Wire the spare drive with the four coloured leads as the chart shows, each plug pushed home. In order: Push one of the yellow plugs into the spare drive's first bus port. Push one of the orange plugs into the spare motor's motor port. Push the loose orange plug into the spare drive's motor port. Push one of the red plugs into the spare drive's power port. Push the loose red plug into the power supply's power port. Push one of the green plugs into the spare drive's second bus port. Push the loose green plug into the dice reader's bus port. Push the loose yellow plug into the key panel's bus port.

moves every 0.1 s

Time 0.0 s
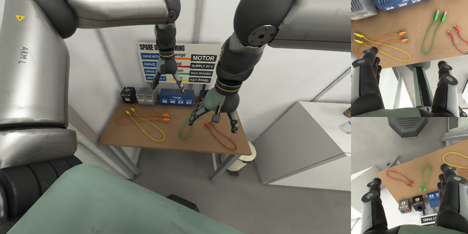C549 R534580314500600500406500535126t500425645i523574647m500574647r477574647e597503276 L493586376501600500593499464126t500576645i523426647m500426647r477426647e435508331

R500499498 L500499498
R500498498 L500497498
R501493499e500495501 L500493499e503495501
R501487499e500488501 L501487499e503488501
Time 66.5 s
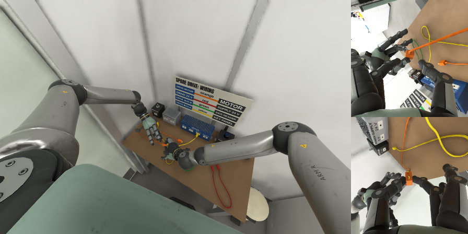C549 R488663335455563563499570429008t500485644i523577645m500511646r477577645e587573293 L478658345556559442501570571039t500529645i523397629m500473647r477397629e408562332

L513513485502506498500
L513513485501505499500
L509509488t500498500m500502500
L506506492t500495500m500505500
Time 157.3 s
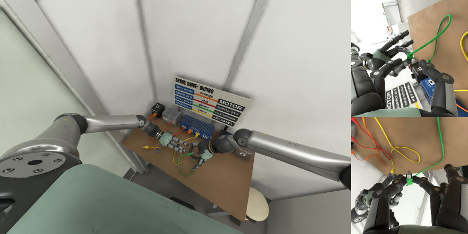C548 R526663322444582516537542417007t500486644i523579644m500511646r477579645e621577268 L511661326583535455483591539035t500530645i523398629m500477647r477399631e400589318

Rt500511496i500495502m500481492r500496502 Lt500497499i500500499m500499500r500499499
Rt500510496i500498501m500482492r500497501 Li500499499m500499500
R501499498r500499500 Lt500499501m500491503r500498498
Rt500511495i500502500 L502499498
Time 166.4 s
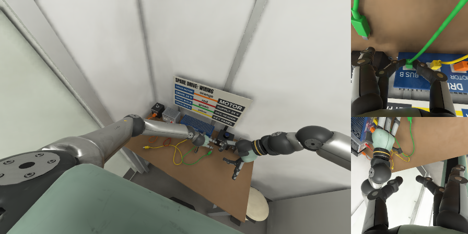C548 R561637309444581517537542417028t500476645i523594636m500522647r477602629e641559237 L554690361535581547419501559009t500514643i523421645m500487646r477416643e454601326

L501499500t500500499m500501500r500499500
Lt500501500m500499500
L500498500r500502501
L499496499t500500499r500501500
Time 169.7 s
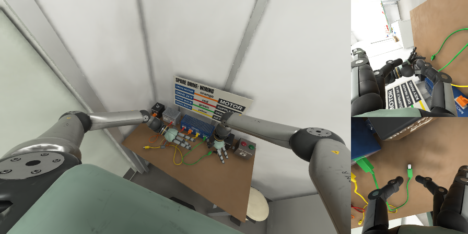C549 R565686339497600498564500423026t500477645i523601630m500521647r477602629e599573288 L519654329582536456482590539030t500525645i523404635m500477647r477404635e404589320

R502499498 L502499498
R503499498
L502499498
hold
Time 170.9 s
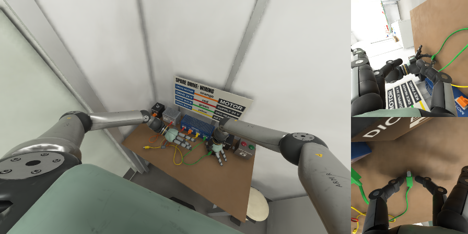C549 R565696339497600498564500423023t500479645i523603629m500519647r477602629e595579287 L519654329582536456482590539030t500525645i523404635m500477647r477404635e404589320

Rt500505500m500495500
Rt500505500m500495500
R501499498t500505500m500495500
Rt500505500m500495500
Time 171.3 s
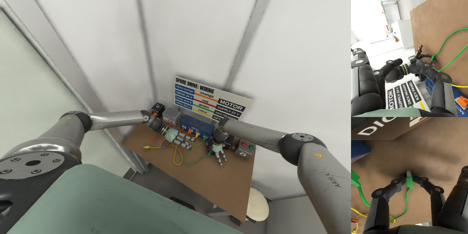C549 R565696339497600498564500423012t500484645i523603629m500514647r477602629e595579287 L519654329582536456482590539030t500525645i523404635m500477647r477404635e404589320

R501497496500503500500t500501500m500498500
R502495493500507500500t500510496i500497503m500484493r500499501
R504495488500511500500t500519490i500494505m500469482r500496504
R505496484500515500500t500526485i500494505m500461473r500493506
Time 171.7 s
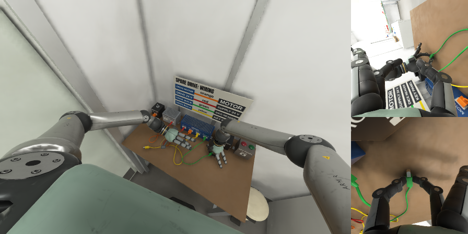C549 R566695335497600498553500415008t500486644i523600632m500512646r477600631e599579286 L519654329582536456482590539030t500525645i523404635m500477647r477404635e404589320

R506498480500517500500i500494505m500462474r500493506
R506499480500518500500t500526486i500494505r500493505 L501499498
R506501482500517500500i500494505r500493505 L503499496
R504502485500514500500i500493505m500461474 L506500494
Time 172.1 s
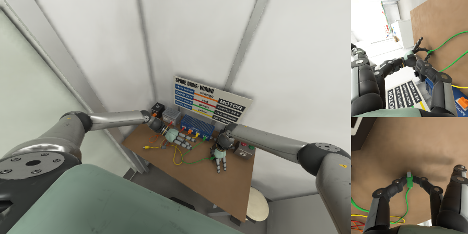C548 R568695327497600499530500405007t500487644i523593637m500512646r477592638e606581280 L520654329582536456482590539030t500525645i523404635m500477647r477404635e404589320

R503503488500510500500r500493504 L511501493
R501503494500506500500t500519491i500498501m500469483r500496503 L515500491
R501502497500503500500t500507497i500502499m500489495r500501500 L516500490e511504504
R501500499500501501500t500499500i500504498m500500501r500504497 L517500489e511504504
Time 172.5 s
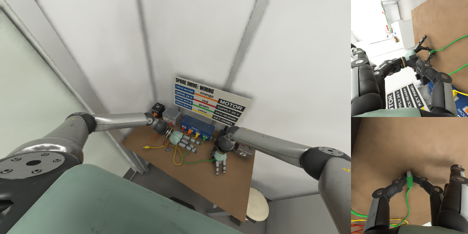C548 R568697325497600499522500402009t500486644i523591639m500513647r477590640e608583278 L527655325582536456482590539030t500525645i523404635m500477647r477404635e407591321

R501499499498500507500m500501500 L518500489
R501499499497500513500t500499500 L518501488
R503500499496500520500m500500499r500501499 L517500490
R504501499495500524500t500497500m500502499r500501499 L514499491
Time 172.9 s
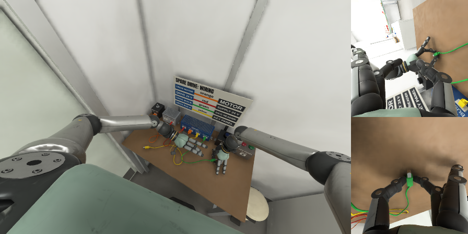C548 R569697325474596494521500402012t500485644i523591638m500514647r477586642e611584275 L534656321582536456482590539030t500525645i523404635m500477647r477404635e411594321

R504500500496500521500t500495500m500503499r500501499 L510499493
R502499500498500514500m500504499 L506500496
R501499500499500507500i500503498m500503500r500504497 L502499497
Rt500499500i500505496r500511492 L500499498
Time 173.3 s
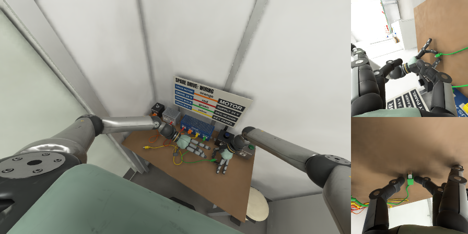C549 R569697326457590491521500402020t500480644i523592638m500518646r477583644e611586273 L536656319582536456482590539030t500525645i523404635m500477647r477404635e413595321

R499499498r500512492
Ri500504496r500517488
Rt500500501i500509492m500500501r500515488
R501499497500501500500t500504501m500496501
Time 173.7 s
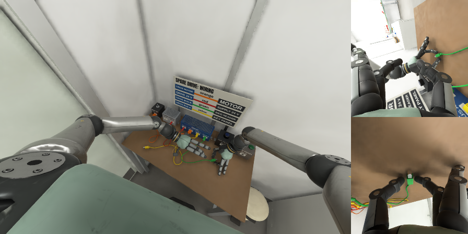C548 R569697326457590491521500402021t500480645i523595636m500518647r477597634e611586273 L536656319582536456482590539030t500525645i523404635m500477647r477404635e413595321

R502499496499502500500m500496500
Rt500505500i500507494m500494500
R500499498500501500500t500506500m500494500
Rt500506500m500495500
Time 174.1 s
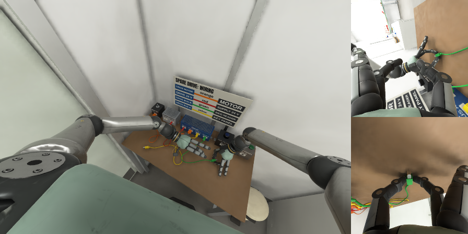C548 R570697325457590491519500402011t500485645i523600632m500514647r477598633e612586272 L536656319582536456482590539030t500525645i523404635m500477647r477404635e413595321

Rt500505498i500503497m500492497
R500495499t500514493i500499500m500477488r500502499
R499489499t500523487i500496503m500464477r500498501
R499481499t500526485i500494504m500461474r500495504
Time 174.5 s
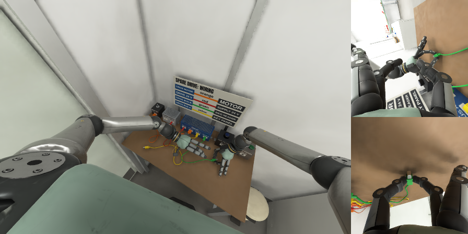C549 R569694325457590491519499402008t500487644i523595636m500512646r477597634e613585272 L536656319582536456482590539030t500525645i523404635m500477647r477404635e413595321

R500474498t500526485i500495504m500461474r500494505
R498465493i500497502r500493505
R495458485501499501500t500525486i500499501r500493505e523478487
R492457477506496503500
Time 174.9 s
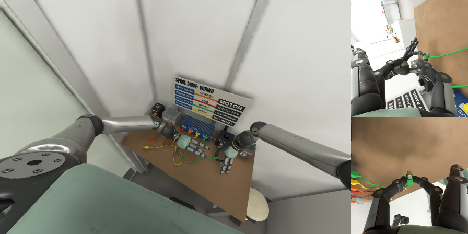C549 R568680322457590492520501402007t500487644i523590639m500512646r477591639e622577267 L536656319582536456482590539030t500525645i523404635m500477647r477404635e413595321

R491462471513493505500i500498501r500495503 L502500497
R492468470521489508500 L513504491
R493473472525486509500 L525509484
R495482479520489508500i500497502r500497501 L527511484500500500500
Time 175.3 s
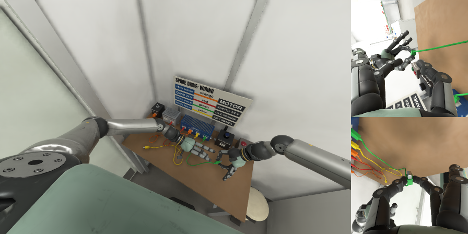C548 R564665310447584512534534412007t500487644i523588641m500512646r477586642e636572246 L543658315582536456482590539030t500525645i523404635m500477647r477404635e417598322

R496489486514493506500i500496502r500497501 L523510487
R497494494507496503500r500497502 L513506494
Ri500498501r500495502
Ri500497501r500496502
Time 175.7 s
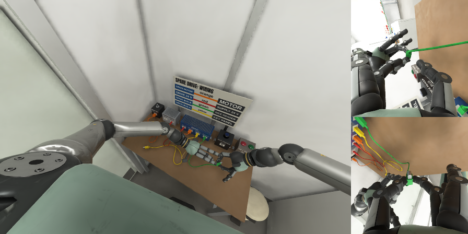C548 R563663307444581517537543418007t500487644i523584643m500512646r477581644e639571237 L548661313582536456482590539030t500525645i523404635m500477647r477404635e422602321

Rr500498501 L498499499
Ri500497501r500498501
Ri500496501
R499500499
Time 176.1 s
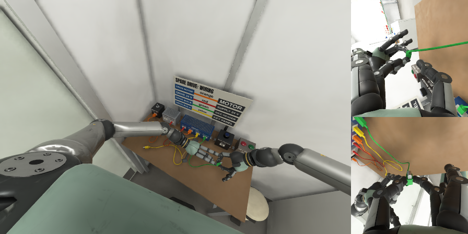C548 R563663307443581517537543418007t500487644i523579644m500512646r477578645e639571237 L548661313582536456482590539030t500525645i523404635m500477647r477404635e422602321

hold
R499500499
hold
hold
R499499499
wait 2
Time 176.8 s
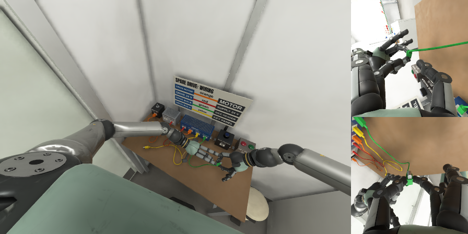C548 R563663307443581517537543418007t500487644i523578645m500512646r477578645e639571237 L548661313582536456482590539030t500525645i523404635m500477647r477404635e422602321

L507501494502502501500
L517504487505504502500
L520506486505503501500
L516506490i500493494r500493494
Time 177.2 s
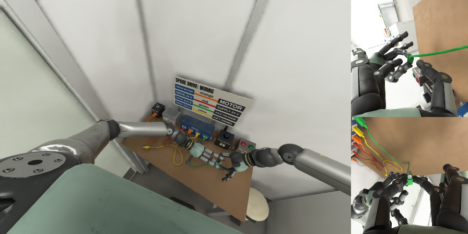C548 R563663307443581517537543418007t500487644i523578645m500512646r477578645e639571237 L554662309580539455482588544030t500525645i523404635m500477647r477404635e428603322

L510504493t500496500m500504500
L504502496t500495500m500505500
L501502498
Lt500495500m500505500
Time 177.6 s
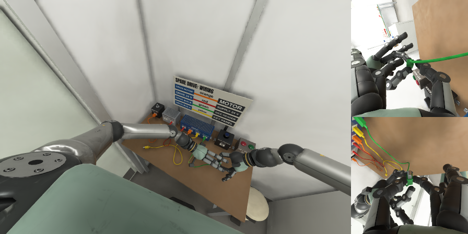C548 R563663307443581517537543418007t500487644i523578645m500512646r477578645e639571237 L557664307580539455482588544023t500521645i523400631m500481647r477399631e431605322

Ri500500501m500460473 L499499500t500495500m500505500
Lt500495500m500505500
Lt500495500m500505500
Lt500501500m500505500
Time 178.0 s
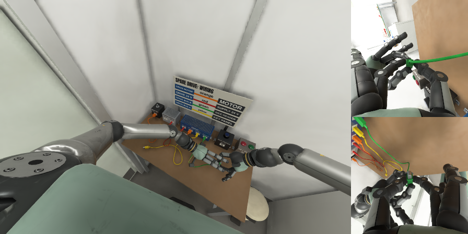C548 R563663307443581517537543418007t500487644i523578645m500512646r477578645e639571237 L557664307580539455482588544014t500517645i523399631m500485647r477399631e431605322

Lt500498499m500504498
Lt500487495i500501500m500519491r500501501
Lt500476488i500503503m500532481r500504503
Lt500472485i500506505m500537476r500507505
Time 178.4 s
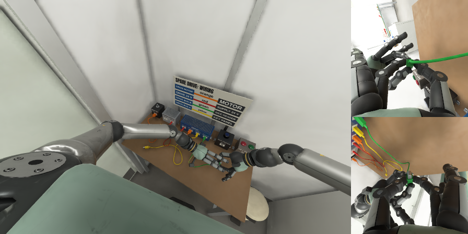C548 R563663307443581517537543418007t500487644i523578645m500512646r477578645e639571237 L557664307580539455482588545010t500516645i523402633m500488646r477400632e431605322

Li500506505r500507506
L498499500i500506505m500538476r500506505
L497499500i500505504r500507504
Li500504503r500506504
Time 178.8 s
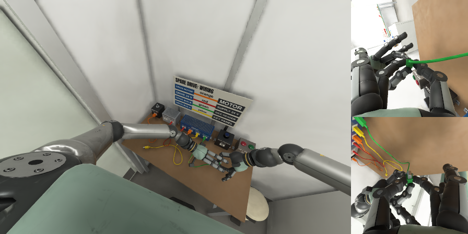C548 R563663307443581517537543418007t500487644i523578645m500512646r477578645e639571237 L557664308580539455482588544009t500515644i523409638m500488646r477408638e431605322

hold
Lr500507504
Rt500517492m500472484
R500498499t500504498m500493497 L498497500
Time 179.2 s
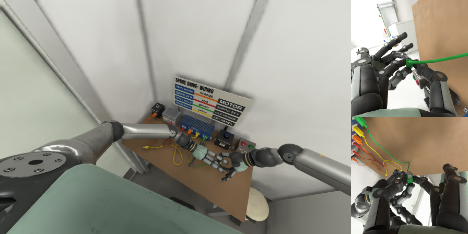C548 R563663307443581517537543418007t500487644i523578645m500512646r477578645e639572237 L557664307580539455482588544009t500515644i523411640m500488646r477414642e431605322

R500497499t500499500m500500501 L498496500
Rm500501500 Li500501500r500503501
R500498499t500500499
R502496498t500500499m500501499 L498498501
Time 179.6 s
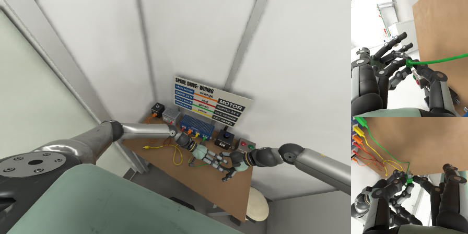C548 R563662307443581517537543418012t500485645i523578645m500514647r477578645e639571237 L557664308580539455482588544009t500515644i523412641m500488646r477420644e431604322

R504491498t500497499m500503499 L495497502i500504502r500502501
R508484496t500493500i500510495m500507500r500510495 L491496504i500506503r500502501
R516478494t500491500i500514492m500507500r500514492 L491496507501500501500e496491505
R528472489t500494501i500514492r500517489 L497503511504498504500i500505503m500538475
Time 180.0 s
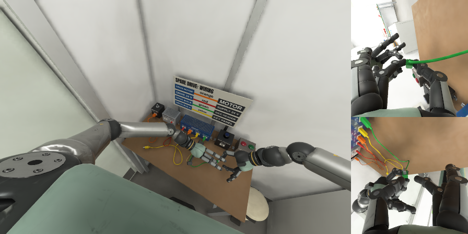C548 R568656306444581517537543418022t500479644i523585642m500519647r477585642e641567233 L554663310580540455481587545009t500515644i523417643m500488646r477422645e429602323

R539470486i500513491m500503500r500515489 L505511515508494507500i500505502
R545471484i500512491r500512491 L512515515513491511500
R546474483i500509492 L515515513517488515500
R542477483i500506495r500504497 L516516513520486517500
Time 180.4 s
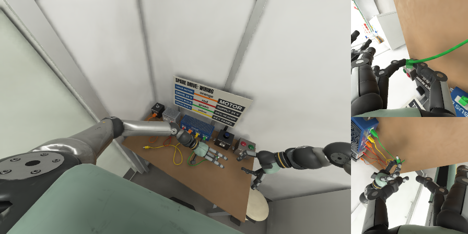C548 R587644299444581517537543418028t500476645i523599632m500522646r477601631e644559218 L559669317576559474462573556009t500514644i523422645m500488646r477422645e433602325

R534481486 L515516513520486517500
R524487490 L516516512520485518500
R513492494 L517516512521485518500
R505496498 L517516512521485518500
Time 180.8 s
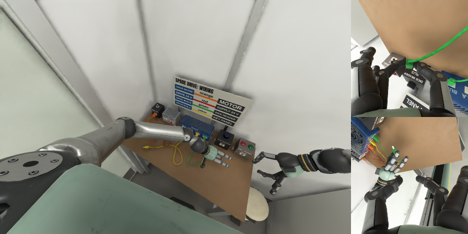C548 R599638295443581517537543418028t500476645i523602629m500522647r477602629e644556211 L566678324559580511433541562009t500514644i523422645m500488646r477422645e448603325

L516516513520486517500
L516516514518487515500
L516516515516489513500
L515516515511492510500
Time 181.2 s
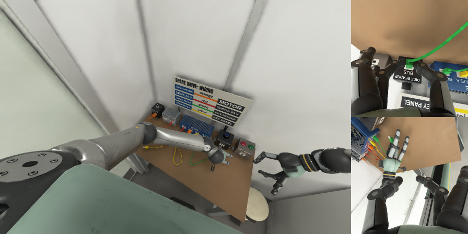C548 R599638295443581517537543418028t500476645i523602629m500522647r477602629e644556211 L573685331535583543416508554009t500514644i523422645m500488646r477422645e470606319

L513514516507495506500
L510509515
L507503513
L503501508
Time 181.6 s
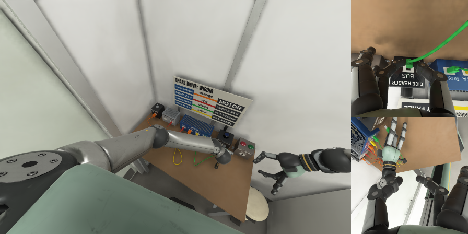C548 R599638295443581517537543418028t500476645i523602629m500522647r477602629e644556211 L578689338528582549414499551009t500514644i523422645m500488646r477422645e480605315

L502500503
hold
hold
hold
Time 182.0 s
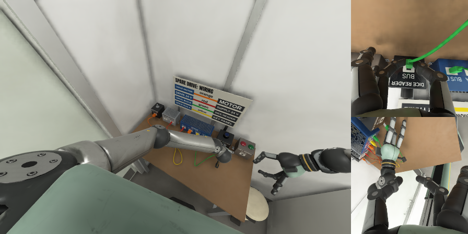C548 R599638295443581517537543418028t500476645i523602629m500522647r477602629e644556211 L579690339529582549414500551009t500514644i523422645m500488646r477422645e482604315

L498499500
hold
hold
R497498500
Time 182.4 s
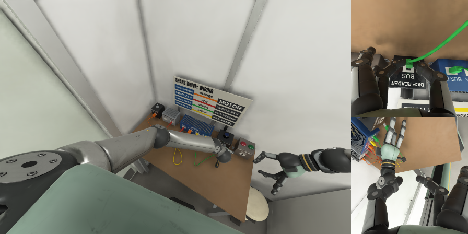C548 R599638295443581517537543418028t500476645i523602629m500522647r477602629e644556211 L579690339529582549414500551009t500514644i523422645m500488646r477422645e482604315

L498499500
hold
hold
hold
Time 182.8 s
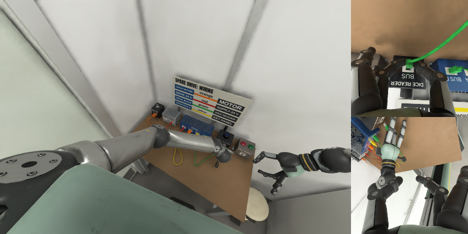C548 R598638295443581517537543418028t500476645i523602629m500522647r477602629e644556211 L579690339529582549414500551009t500514644i523422645m500488646r477422645e481604315

L500499501500502500500
L501499503498504500500
L501499504497504499500e502494505
L501498504498503499500
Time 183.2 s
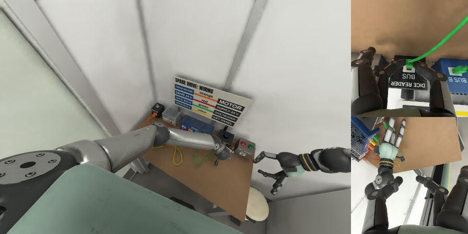C548 R598638295443581517537543418028t500476645i523602629m500522647r477602629e644556211 L580690341531583546416501555009t500514644i523422645m500488646r477422645e481603317

L500499503
L501499503
L502498503
L501498504500501500500
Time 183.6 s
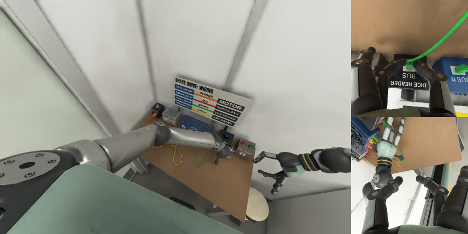C548 R598637295443581517537543418028t500476645i523602629m500522647r477602629e644556211 L581690342532584545417502556009t500514644i523422645m500488646r477422645e482602317

L500499504500502500500
L501499505501503499500
L502498506501503499500
L503497507500502500500
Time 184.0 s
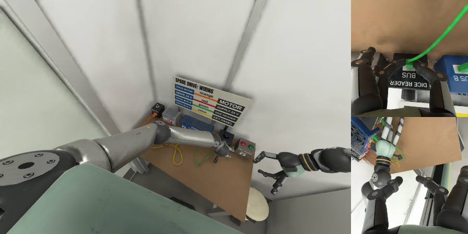C548 R598637295443581517537543418028t500476645i523602629m500522647r477602629e644556211 L581690344534583544419502559009t500514644i523422645m500488646r477422645e483601318

L503497507t500475487
L504496508
L505496510
L506496511
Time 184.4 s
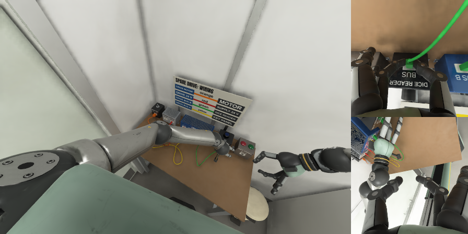C548 R599637295443581517537543418028t500476645i523602629m500522647r477602629e645556212 L582690346534584543420502560009t500514644i523422645m500488646r477422645e484600318

hold
hold
L502496506
L501496504
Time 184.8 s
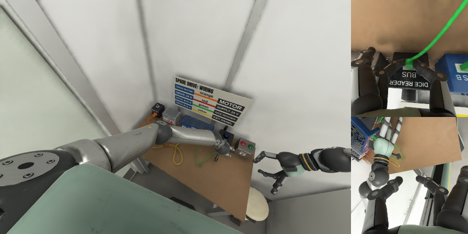C548 R599637295443581517537543418028t500476645i523602629m500522647r477602629e645556212 L583690346534584543420502560009t500514644i523422645m500488646r477422645e484600318

L500497503
L499497503
hold
L500497503
hold
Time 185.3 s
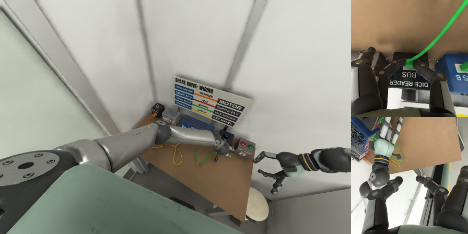C548 R598637295443581517537543418028t500476645i523602629m500522647r477602629e644556211 L582690345534584543420502560009t500514644i523422645m500487646r477422645e483601318

hold
L499497501
L498498499
hold
hold
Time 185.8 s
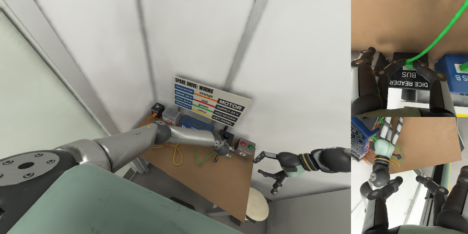C548 R598637295443581517537543418028t500476645i523602629m500522647r477602629e644556211 L582690345534583543419502559009t500514644i523422645m500488646r477422645e483601317

hold
L499498500t500487494m500521490
L499498501t500500499m500501500
Lt500501500m500499500
L499498501
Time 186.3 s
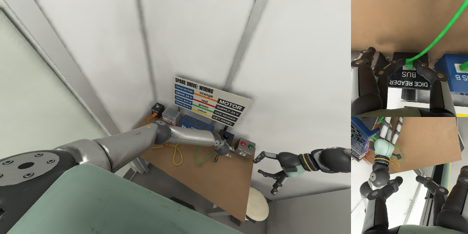C548 R598637295443581517537543418028t500476645i523602629m500522647r477602629e644556211 L582689345534583544420502559013t500516644i523422645m500485647r477422645e483601318

L498496499t500501500m500500499
R498499500m500501500 L496493496
R494500501497502501500 L493487492t500505500i500498499m500497499r500498499
R488502503494505503500 L487481489500501500500t500503500i500492496r500492496
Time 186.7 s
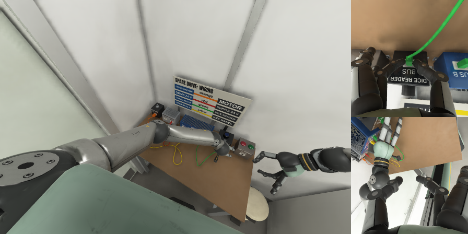C548 R598637295443581517536543417029t500476645i523602629m500522647r477602629e644556212 L581687344534583544419502559015t500517644i523422645m500484647r477422645e480600319

R482504506489509505500e500502520 L470479491500502500500t500505501i500489494m500495500r500488494
R476505508485512507500 L454481494500503500500i500487492r500486492
R473505510484514508500 L445487499500506501500i500488492r500487491e448492520
R472506510483514508500 L443491501499508501500i500490493r500489492e446487518
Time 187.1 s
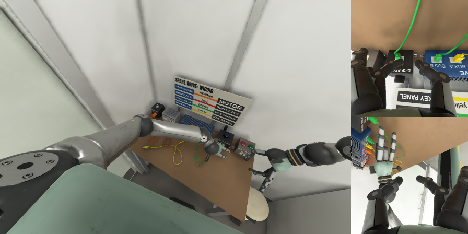C548 R590639298438578511520529406029t500476645i523602629m500523647r477602629e644558221 L566679341536583542422502563024t500521645i523411638m500480646r477410639e461599327

R473507509482514509500 L443494502499509501500i500493495r500491493e444485515
R472507509482514509500 L441496501499510502500t500501500i500495496r500493495
R472507509483514509500 L443497502500511502500i500496497
R472507510483515509500 L443497503500510501500i500497498r500498498
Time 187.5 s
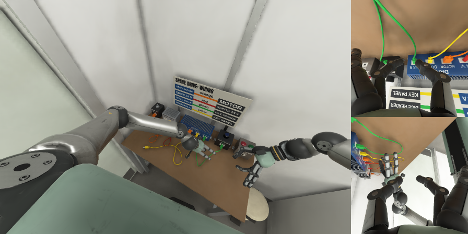C548 R577643303428570504494500400029t500476645i523602629m500523647r477602630e642563230 L539676342540584535433500575025t500522645i523401632m500479646r477398630e436592331

R472508510482515508500 L443497503499510501500
R473508511483514508500 L444497503499510502500i500498498r500498498e449477494
R473509510483514509500 L444498504500510501500r500497497e450476490
R472509509482515509500 L443499504500510501500i500498499
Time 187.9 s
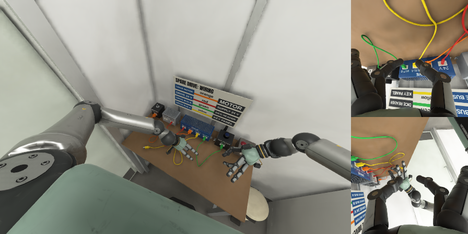C548 R565647308420560503474470408029t500476645i523602629m500523647r477602630e639571237 L514676343543586529445499584026t500522645i523399630m500479646r477400631e412582328

R473507508483515508500 L444500504499510501500
R473506508483514509500 L444501503499510501500
R473507508483514509500 L444503503500510501500
R473508508483515509500 L444504505500510502500
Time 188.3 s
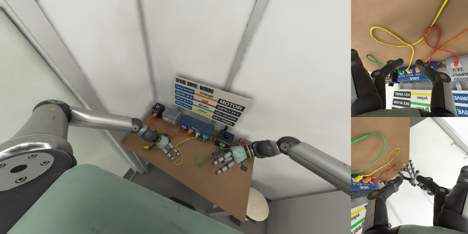C548 R554650312415552505463446424029t500476645i523602629m500523647r477602630e635580241 L493676345545586522457499590026t500522645i523397629m500479646r477400631e392574319

R473507508483515508500 L445504506499510502500
R473507508482515509500 L443505506499510501500
R474507508483514509500 L445506505500510501500
R474507508483514509500 L446508505500510501500
